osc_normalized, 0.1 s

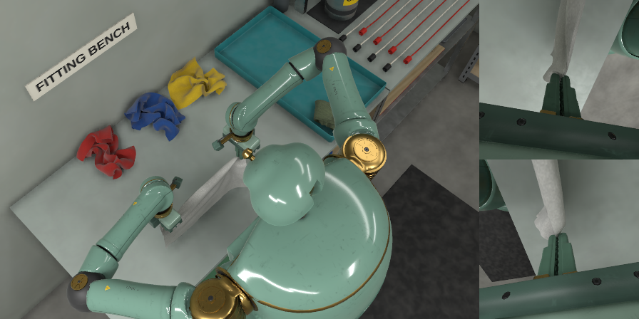R 413 -162 956, 0 0 -100, 100 3 0, 2. L 409 162 955, 0 0 -100, -100 -1 0, 2. Base. Camera -127 427 2330, 34 -36 -87, -73 -69 1

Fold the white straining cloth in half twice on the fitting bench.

[-0.095, -0.001, 0.008, -0.006, 0.006, -0.006, 1.00, -0.087, -0.004, 0.012, -0.006, 0.013, -0.004, 0.91, 0.000, 0.000, 0.000]
